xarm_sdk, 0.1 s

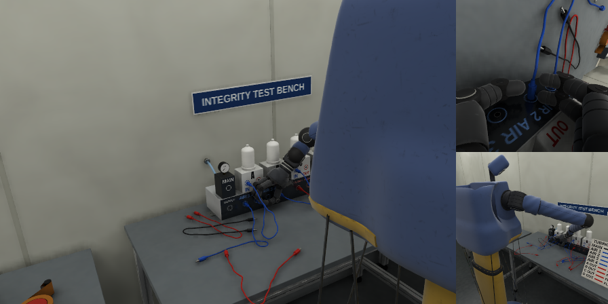R 796 -203 50, 18 67 -72, 3 73 69, 19, tips 0 -22 159, 15 20 160, -15 20 160. Base. Camera -361 719 799, 79 -52 -32, -57 -82 -6
arm.set_servo_cartesian([796.1, -202.8, 49.8, 136.4, 6.2, 171.8])
arm.set_gripper_position(107)
arm.move_thumb(0.0, -21.8, 159.1)
arm.move_index(15.2, 20.0, 160.1)
arm.move_middle(-15.2, 19.8, 160.1)
base.move(0.0, 0.0, 0.0)

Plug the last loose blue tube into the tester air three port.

arm.set_servo_cartesian([795.5, -202.8, 49.7, 136.4, 6.2, 171.8])
arm.set_gripper_position(113)
arm.move_thumb(0.0, -22.9, 158.8)
arm.move_index(15.2, 21.1, 160.0)
arm.move_middle(-15.2, 21.3, 160.0)
